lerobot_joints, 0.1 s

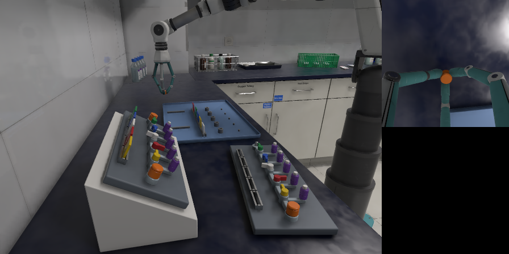R joints 75 94 -106 52 -69 66 27, 274 -813 44, 0 0 -100, -28 96 0, 13, tips 0 -12 198, 12 7 198, -11 7 198. Torso joints 440. Base. Camera 985 122 326, -64 -67 -38, -72 70 -2
{"j1.pos": 75.4, "j2.pos": 94.4, "j3.pos": -106.3, "j4.pos": 51.9, "j5.pos": -68.5, "j6.pos": 66.3, "j7.pos": 26.7, "grip.pos": 8, "thumb_x.pos": 0.0, "thumb_y.pos": -11.9, "thumb_z.pos": 197.9, "index_x.pos": 12.1, "index_y.pos": 6.9, "index_z.pos": 198.4, "middle_x.pos": -11.4, "middle_y.pos": 6.6, "middle_z.pos": 198.4, "t1.pos": 440.5, "forward.pos": 0.0, "left.pos": 0.0, "turn_left.pos": 0.0}

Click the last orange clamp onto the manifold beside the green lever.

{"j1.pos": 75.5, "j2.pos": 94.4, "j3.pos": -106.0, "j4.pos": 51.8, "j5.pos": -68.8, "j6.pos": 66.8, "j7.pos": 26.8, "grip.pos": 9, "thumb_x.pos": 0.0, "thumb_y.pos": 8.2, "thumb_z.pos": 190.9, "index_x.pos": -14.9, "index_y.pos": -8.1, "index_z.pos": 186.4, "middle_x.pos": 15.2, "middle_y.pos": -9.7, "middle_z.pos": 185.9, "t1.pos": 440.4, "forward.pos": 0.0, "left.pos": -0.1, "turn_left.pos": 0.0}
